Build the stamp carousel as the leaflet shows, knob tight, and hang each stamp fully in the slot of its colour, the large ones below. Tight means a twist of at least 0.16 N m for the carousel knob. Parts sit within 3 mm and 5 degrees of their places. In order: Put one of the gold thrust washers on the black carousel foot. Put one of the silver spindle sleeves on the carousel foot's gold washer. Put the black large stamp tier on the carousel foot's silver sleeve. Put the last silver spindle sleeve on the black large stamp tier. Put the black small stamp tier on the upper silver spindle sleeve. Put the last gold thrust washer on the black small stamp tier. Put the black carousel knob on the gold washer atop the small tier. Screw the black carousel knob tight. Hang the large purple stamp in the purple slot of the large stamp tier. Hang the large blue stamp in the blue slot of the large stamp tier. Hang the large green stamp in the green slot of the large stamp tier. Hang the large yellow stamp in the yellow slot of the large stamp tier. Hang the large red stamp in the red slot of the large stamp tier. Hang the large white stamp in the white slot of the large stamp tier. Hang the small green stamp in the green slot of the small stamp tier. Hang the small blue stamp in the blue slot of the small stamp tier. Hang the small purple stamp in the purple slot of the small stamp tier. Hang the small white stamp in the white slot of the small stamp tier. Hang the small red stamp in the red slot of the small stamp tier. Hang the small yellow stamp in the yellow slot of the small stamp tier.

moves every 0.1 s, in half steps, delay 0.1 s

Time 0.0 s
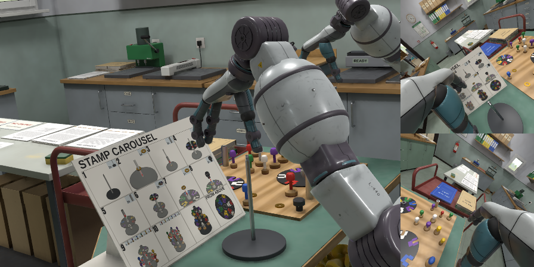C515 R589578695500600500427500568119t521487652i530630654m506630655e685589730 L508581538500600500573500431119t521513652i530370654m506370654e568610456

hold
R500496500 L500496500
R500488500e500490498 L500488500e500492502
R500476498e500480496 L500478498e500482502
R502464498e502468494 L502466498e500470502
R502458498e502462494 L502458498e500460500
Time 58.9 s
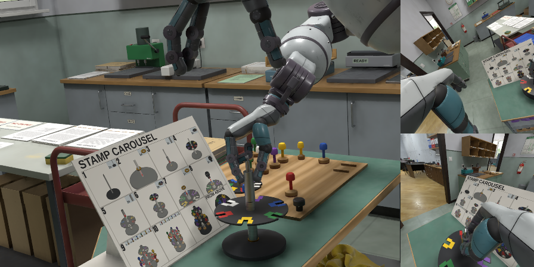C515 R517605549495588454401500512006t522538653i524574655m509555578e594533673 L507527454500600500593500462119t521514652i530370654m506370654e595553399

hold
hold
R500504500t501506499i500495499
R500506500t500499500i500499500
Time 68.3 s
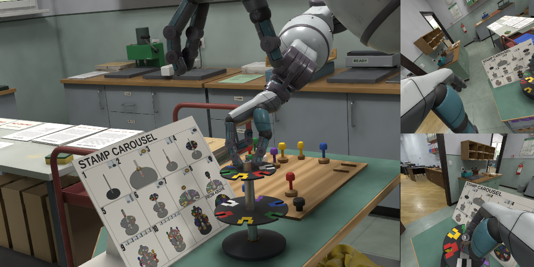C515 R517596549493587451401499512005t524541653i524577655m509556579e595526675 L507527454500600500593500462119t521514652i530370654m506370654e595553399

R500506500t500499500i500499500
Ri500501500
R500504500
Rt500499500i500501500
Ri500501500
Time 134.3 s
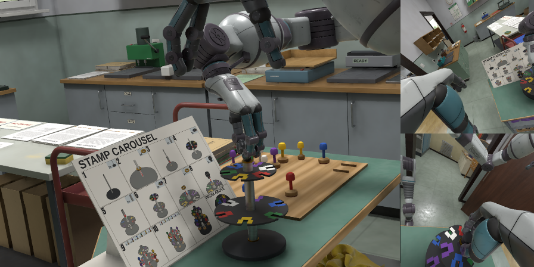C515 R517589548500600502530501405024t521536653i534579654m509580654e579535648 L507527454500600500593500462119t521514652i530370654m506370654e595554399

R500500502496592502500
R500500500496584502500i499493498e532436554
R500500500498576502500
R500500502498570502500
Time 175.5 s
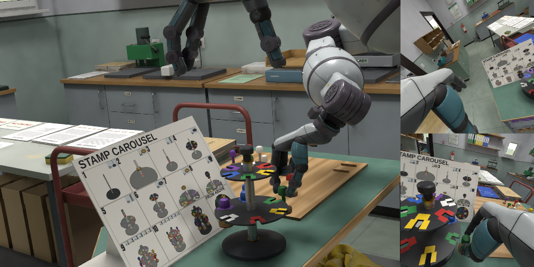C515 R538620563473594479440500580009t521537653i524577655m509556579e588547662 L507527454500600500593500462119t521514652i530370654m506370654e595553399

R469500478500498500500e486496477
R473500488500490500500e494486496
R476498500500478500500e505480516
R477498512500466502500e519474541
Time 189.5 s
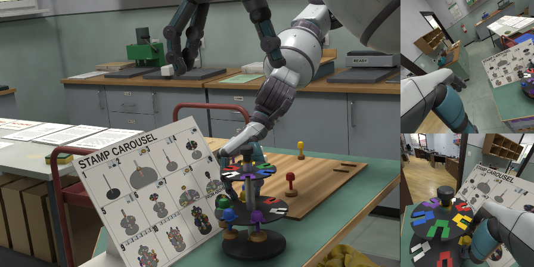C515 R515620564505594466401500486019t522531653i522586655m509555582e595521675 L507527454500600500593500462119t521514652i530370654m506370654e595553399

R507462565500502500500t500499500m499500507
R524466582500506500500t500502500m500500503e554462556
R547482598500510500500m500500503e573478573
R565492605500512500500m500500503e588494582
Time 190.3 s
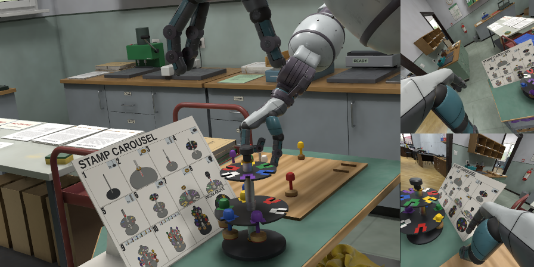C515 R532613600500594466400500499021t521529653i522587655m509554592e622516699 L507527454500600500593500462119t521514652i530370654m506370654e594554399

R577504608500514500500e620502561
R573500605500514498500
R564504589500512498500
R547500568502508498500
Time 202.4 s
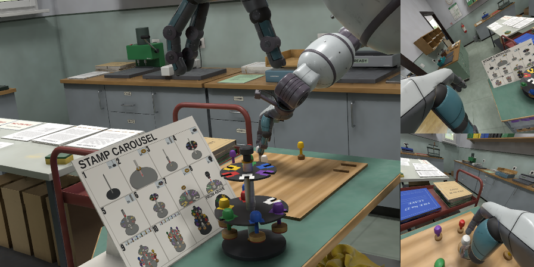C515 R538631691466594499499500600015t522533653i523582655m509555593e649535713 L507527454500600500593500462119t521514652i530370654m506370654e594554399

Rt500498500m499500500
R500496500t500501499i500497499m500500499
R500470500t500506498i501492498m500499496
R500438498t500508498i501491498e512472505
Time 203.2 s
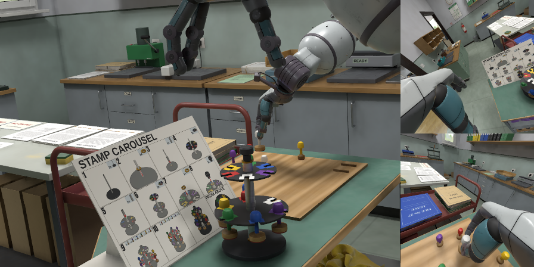C515 R539615689466594499499500600009t521536653i524577655m509555588e652528714 L507527454500600500593500462119t521514652i530370654m506370654e595554399

R515478371500478498500e465492487
R514498363500476498500m500500496e449500480
R516510359500478498500e438504476
R518512359500478500500m500500496e434510471
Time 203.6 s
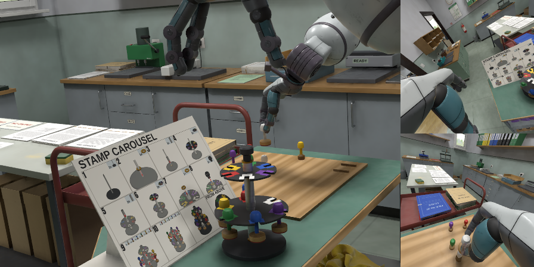C515 R541608665466594495485500599009t521536653i524577654m509555583e646525712 L507527454500600500593500462119t521514652i530370654m506370654e595553399

R518508359498478500500e430510467
R518508359498478500500e423514458
R516512359498478498500m500501499e417514454
R516510359500478500500e413514448
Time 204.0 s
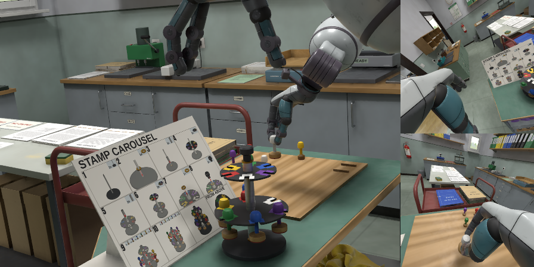C515 R545610636467594490471499596009t521536653i524577654m509555580e631527706 L507527454500600499593499462119t521514652i530370654m506370654e594553399

R516510359500478500500e410516440
R518510359500478500500e411520432
R516508361498478498500e413522426
R514510361498478498500e414520418
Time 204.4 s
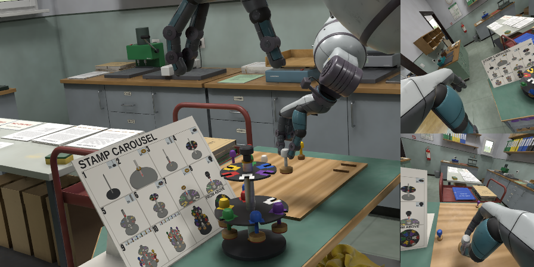C515 R549612607469594486456499590009t521536653i524577654m509555579e613530693 L507527454500600499593499462119t521514652i530370654m506370654e595553399

R504516362498476498500e414522410
R487518367500478500500e419522404
R470524390500486500500e432526413
R456524413e447524424
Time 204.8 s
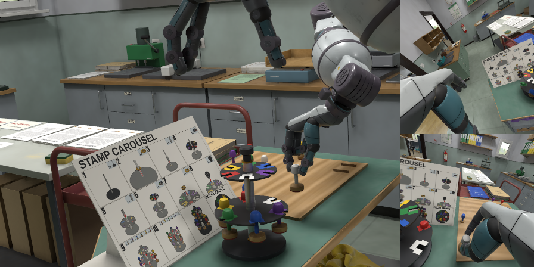C515 R549615579472594481443500582009t521536653i524577654m509555579e595535675 L507527454500600499593499462119t521514652i530370654m506370654e595553399

R450524438e464522441
R453520455e473516454
R470512476
hold
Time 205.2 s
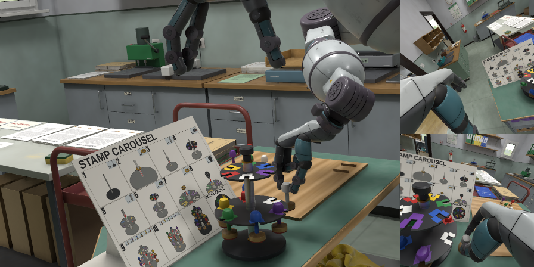C515 R540619564473594481441500581009t521536653i524577654m509555579e586539661 L507527454500600500593500462119t521514652i530370654m506370654e595553399

hold
hold
hold
hold
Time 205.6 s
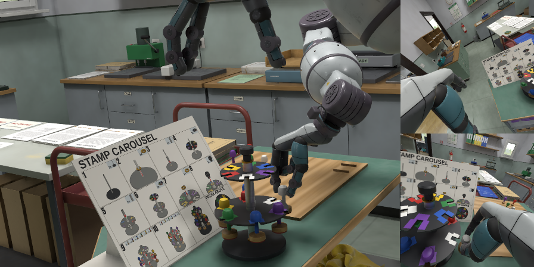C515 R539620563473594480441500581009t521536653i524577654m509555579e586540660 L507527454500600500593500462119t521514652i530370654m506370654e595553399

R489500489500502500500
R479498479500504500500
R472498476
R471498478e488498477
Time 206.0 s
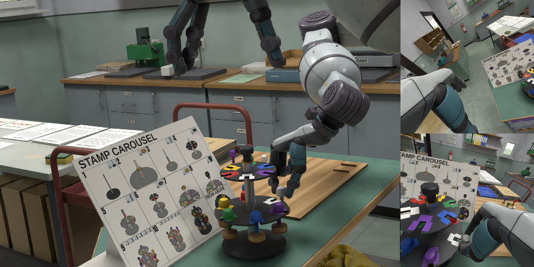C515 R537620562472594481442500582009t521536653i524577654m509555579e584540657 L507527454500600500593500462119t521514652i530370654m506370654e595553399

R475502482e489498481
R481504487e493500485
Re497504492
R496500498t502507499
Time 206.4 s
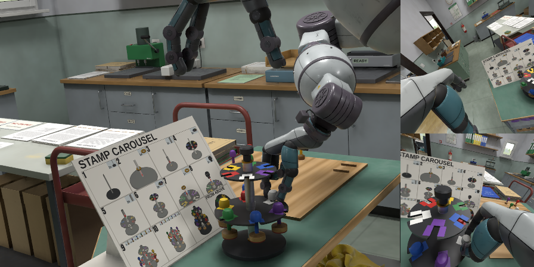C515 R532620558472594481442500582009t521536653i524577654m509555579e582541653 L507527454500600500593500462119t521514652i530370654m506370654e594554399

hold
hold
R498502500t501505499i500495499
Rt500502500i500498500
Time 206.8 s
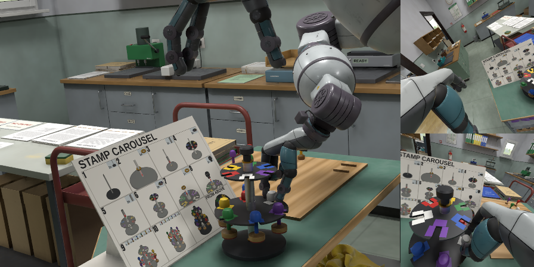C515 R531620557472594481442500582009t522537653i524577654m509555579e582541653 L507527454500600500593500462119t521514652i530370654m506370654e595554399

R498502498t500499500i500501500
hold
Rt500499500
Rt500499500i500501500
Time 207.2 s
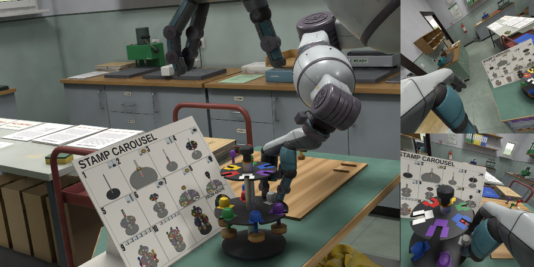C515 R531620557472594481442500582011t522535653i523579655m509555579e582541653 L507527454500600500593500462119t521514652i530370654m506370654e595554399

Rt500496500i500503500
R502498502t500493500i499507500m500499503
R515484511t500492500m500499508
R528470526m500498509e514480531
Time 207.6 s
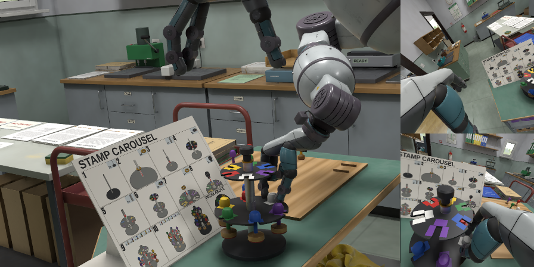C515 R531620557472594481442500582015t522533653i523582655m509555579e582541653 L507527454500600500593500462119t521514652i530370654m506370654e595554399

R534464555500504500500t500499500m500499509e526470554
R530468584500506498500t500502500m500500503e539468573
R516482611502508494500m500500503e554474590
R501494628502510494500m500501503e563478595
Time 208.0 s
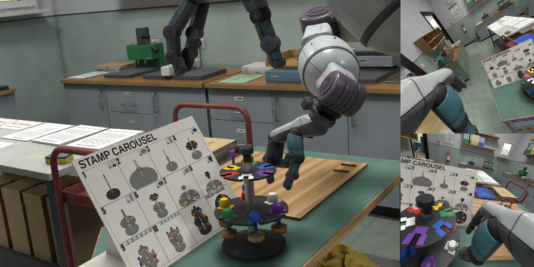C515 R537614567472594481444500583021t522528653i522586655m509553590e587536663 L507527454500600500593500462119t521514652i530370654m506370654e595554399

R494502636502512494500e570478593
R496504638502512494500e574480587
R494500636502512494500e576480582
R494498636504512494500e579480576
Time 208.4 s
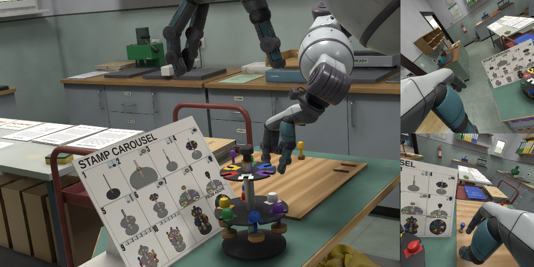C515 R537614594474595485451501587020t522530653i522586655m509554592e601532682 L507527454500600500593500462119t521514652i530370654m506370654e594554399

R496502636504512494500e577484568
R494500636502512494500e578486562
R494502636502512494500e576486558
R494500636502512494500e575486551
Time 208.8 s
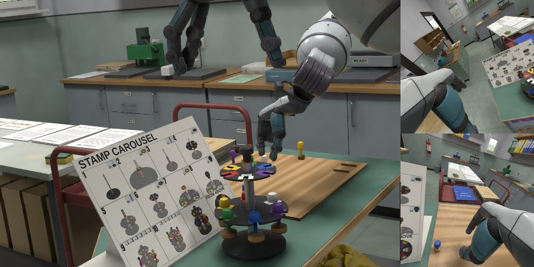C515 R536614622477597489458501591020t522530653i522586655m509554592e617528696 L507527454500600500593500462119t521514652i530370654m506370654e595554399

R496500636504512494500e573486545
R496500636504512494500e569488539
R497500634504512496500e566490535
R497504632502512496500e558494528
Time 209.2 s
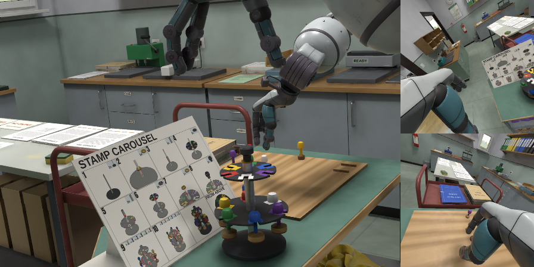C515 R535614650480598492465501594020t522530653i522586655m509554592e632525706 L507527454500600500593500462119t521514652i530370654m506370654e595554399

R496500616502510496500e547494521
R496498592502508496500e533496514
R498500552e516500507
R499498518502502500500
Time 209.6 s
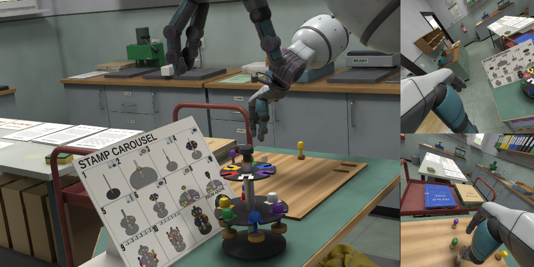C515 R535614674483598494472501596020t522530653i522586655m509554592e642524711 L507527454500600500593500462119t521514652i530370654m506370654e595554399

R500500500
hold
hold
hold
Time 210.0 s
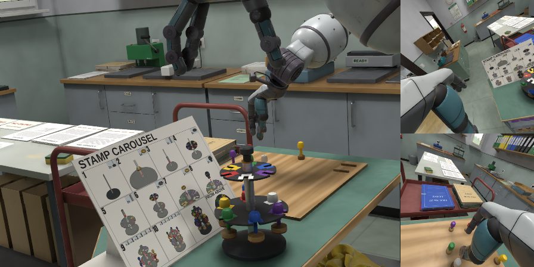C515 R535614677483598495473500596020t522530653i522586655m509554592e643524711 L507527454500600500593500462119t521514652i530370654m506370654e594553399

R490524495
R478550492
R473570490e463532483
R470570492e461530481
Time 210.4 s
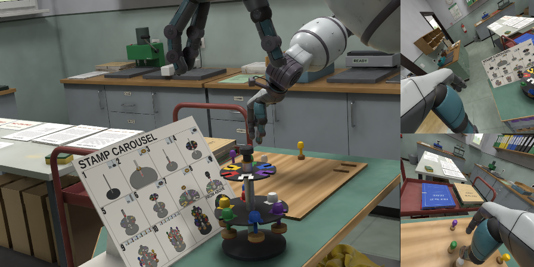C515 R533619676484599495473500596020t522530653i522586655m509554592e640527710 L507527454500600500593500462119t521514652i530370654m506370654e594554399

R478558494e469526484
R488546495e481524489
R496522500
hold
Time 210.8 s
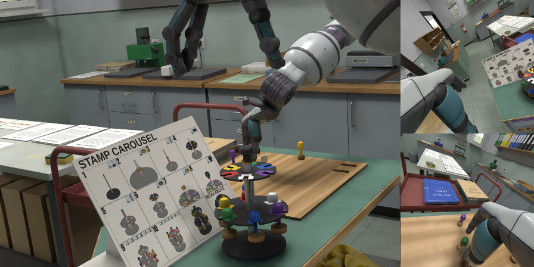C515 R528631675484599495473500596020t522530653i522586655m509554592e634532707 L507527454500600500593500462119t521514652i530370654m506370654e594553399

hold
hold
R498502500t500502500i500499500
R498504500t500505500i501495500
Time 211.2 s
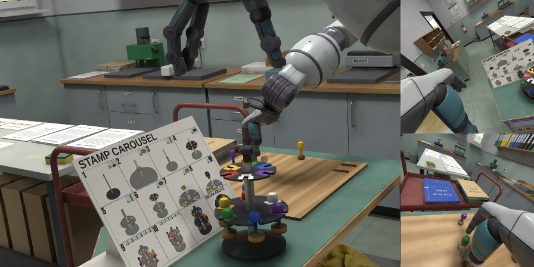C515 R528632675483598495473500596020t522530653i522586655m509554592e634533707 L507527454500600500593500462119t521514652i530370654m506370654e595554399

Rt500508500i501492500
Rt499510500i501490500
Rt500502500i500498500
R500496500t500505499i500495499m500500497
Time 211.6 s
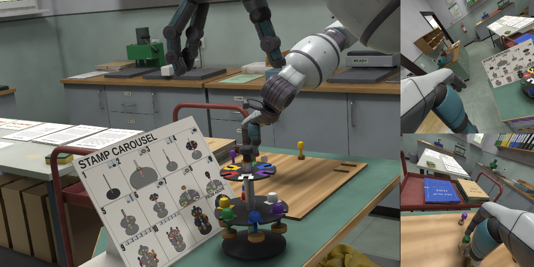C515 R528633675483598495473500596007t521538653i523578655m509554592e634533707 L507527454500600500593500462119t521514652i530370654m506370654e595553399

R500472500t500501499i500498499m499500500
R500442500t500505499i501494499m500500498e510470507
R500410494t500506499i501494499m500500496e512454507
R501398482500498500500e510450505
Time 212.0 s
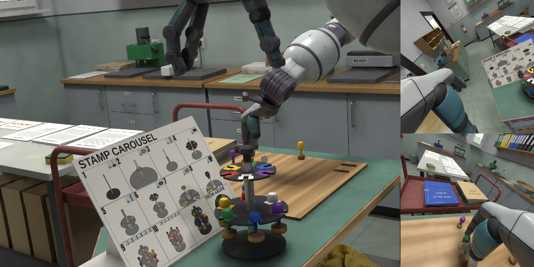C515 R528625675483598496473500596006t521539653i524577654m509554591e635531707 L507527454500600500593500462119t521514652i530370654m506370654e595554399

R497402458500486500500i501494499m500500496e506454502
R495420431500472498500t501507498i501493498m500500496e498462498
R493444401500460498500m500500496e488472493
R490458383500454500500m500500496e477476486
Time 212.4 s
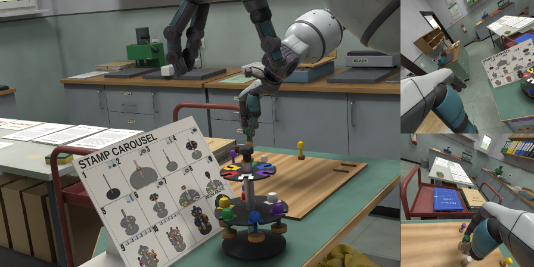C515 R528607664484598494461499592005t521539653i524576655m509555585e636522708 L507527454500600500593500462119t521514652i530370654m506370654e595554399

R491472371500450500500e471482484
R489474367498448500500m500500496e465484480
R489472365498448500500e460482475
R491476365498450498500e454484471
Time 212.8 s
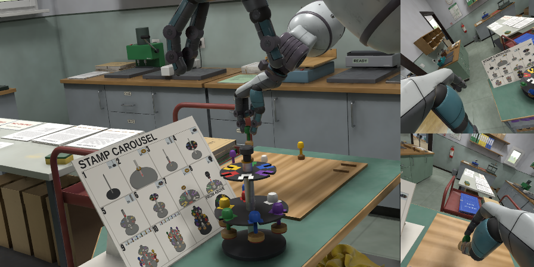C515 R526600638487599489432499573005t521539653i524576655m509555581e630517705 L507527454500600500593500462119t521514652i530370654m506370654e595553399

R489474365498450500500m500501498e454484469
R489472365498448500500e452484465
R489476365498448500500e449484460
R489480367498450500500e445486456
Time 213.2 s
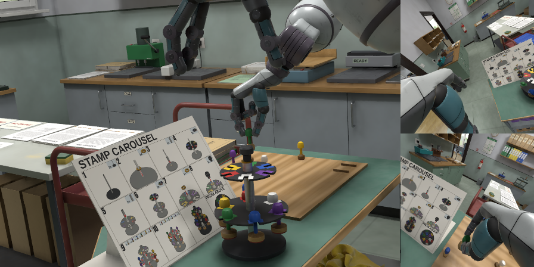C515 R524595610493599485410500544006t521539653i524576655m509556578e620513698 L507527454500600500593500462119t521514652i530370654m506370654e595553399

R487486371498454500500e443492454
R487496377498460500500e441500450
R488506389498476500500e440508446
R489512403e442512444
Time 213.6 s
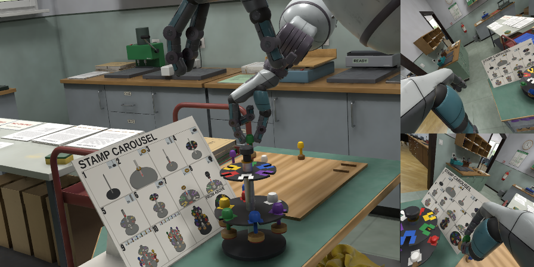C515 R522593585498599484401500515006t521539653i524576655m509556578e608511688 L507527454500600499593499462119t521514652i530370654m506370654e594553399

R490520419e448520448
R491518435498500502500e459516457
R495514464e476510474
hold
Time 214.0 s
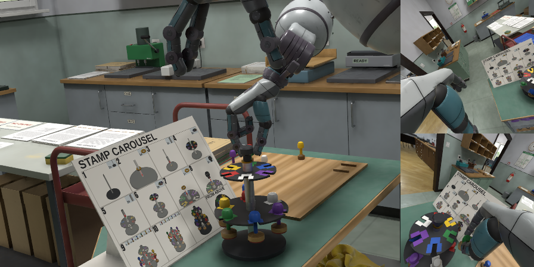C515 R520596569498599483401500514006t521539653i524576655m509556578e597514677 L507527454500600500593499462119t521514652i530370654m506370654e595553399

R500500500
Rt502507499
R500500496
R501498484500502500500
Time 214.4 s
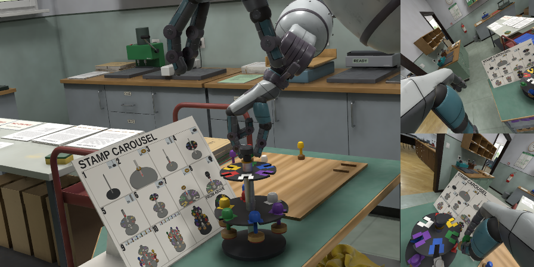C515 R520596569497599483401500514006t521539653i524576655m509556578e596514675 L507527454500600500593500462119t521514652i530370654m506370654e594553399

R500496468500504500500
R499496462500504500500
R495498464500500500500
R490500473500490500500e487496481
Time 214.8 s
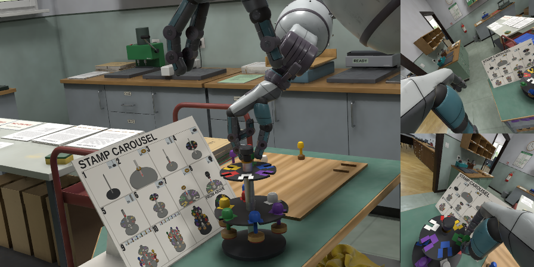C515 R520596563497599483401500516006t522539653i524576655m509556578e593515672 L507527454500600500593500462119t521514652i530370654m506370654e594553399

R487500483500480500500e496494494
R484498493500468500500e507494509
R482500497500460500500e511498515
R480500499498456500500e511496515
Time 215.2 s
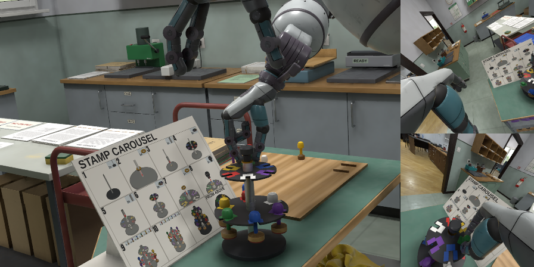C515 R517596559500599483400500500006t522539653i524576655m509556578e592514670 L507527454500600500593500462119t521514652i530370654m506370654e594554399

R480504499498454500500e507494509
R480504497498454500500
R482502497498458500500
R490504497498474500500
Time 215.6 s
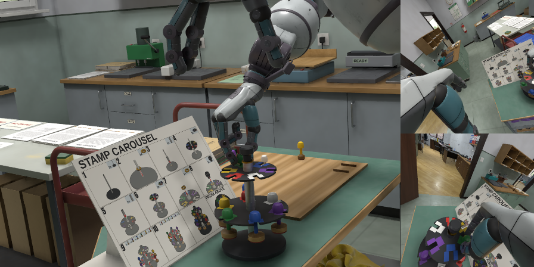C515 R513596559506599484405500468006t522539653i524576655m509556578e593512671 L507527454500600500593500462119t521514652i530370654m506370654e595553399

hold
hold
R500498500
Rt501505499i500495499
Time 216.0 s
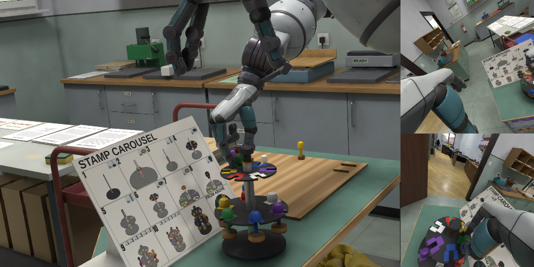C515 R512597559507599484408500461006t522539653i524576655m509556578e593513671 L507527454500600500593500462119t521514652i530370654m506370654e594554399

R500500498t500502500i500498500
R500502496t500499500i500501500
hold
R500500498t500499500
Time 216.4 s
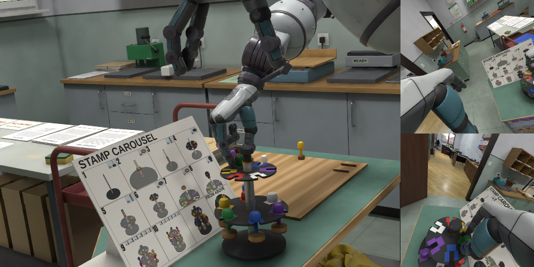C515 R512597558507598484408500461008t522538654i524577655m509556578e593513671 L507527454500600500593500462119t521514652i530370654m506370654e595554399

Rt500499500i500501500
Rt501497500i500503500
Rt500493500i499506500m500498503
R500498504t500494500m500499507
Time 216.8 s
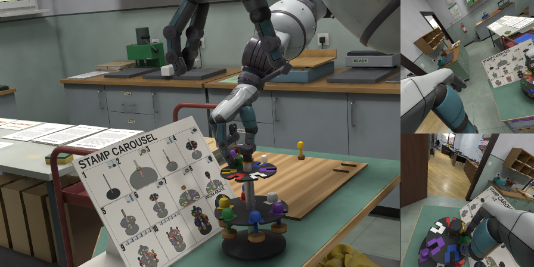C515 R512597558507598484408500461011t522536654i524579655m509556578e593513671 L507527454500600500593500462119t521514652i530370654m506370654e595554399

R493482520t499497500m500501509
R487468539500502500500m500501509
R489474567500512500500m500501505e532482536
R500498588500524500500e541490547
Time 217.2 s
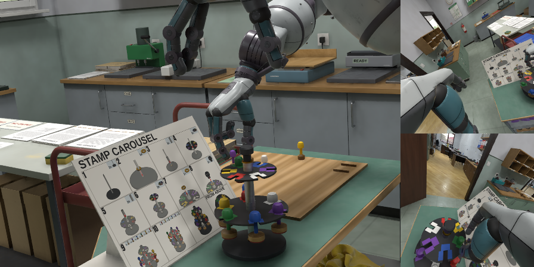C515 R511592563506599484407500462017t521532654i523584655m509555588e595511673 L507527454500600500593500462119t521514652i530370654m506370654e595554399

R513526603500538500500m499500502e550510560
R522546610500546500500e554526562
R530560612500552500500m500500502e554538560
R528558612500552500500m500500502e554540556
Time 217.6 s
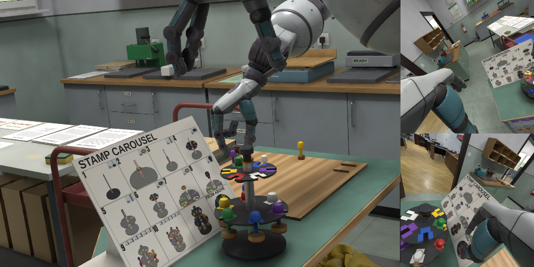C515 R514598584502598482401500489017t521532654i523584655m508555591e604513684 L507527454500600500593500462119t521514652i530370654m506370654e594554399

R530560610500552500500e551544550
R528558608502552500500m500499502e547542541
R525552594502546500500e540536533
R519540576502536500500
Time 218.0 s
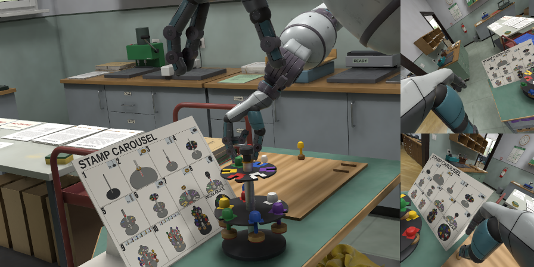C515 R519610606495598482403500525017t521532654i523584655m509554593e616521695 L507527454500600500593500462119t521514652i530370654m506370654e594554399

R511526543502522498500
R503510516
hold
R500502498
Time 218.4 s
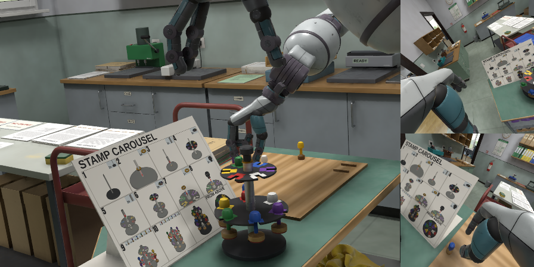C515 R521614614493598483407500538017t521532654i523584655m509554593e620526699 L507527454500600500593500462119t521514652i530370654m506370654e595554399

hold
hold
R497524490
R491550479e475528482
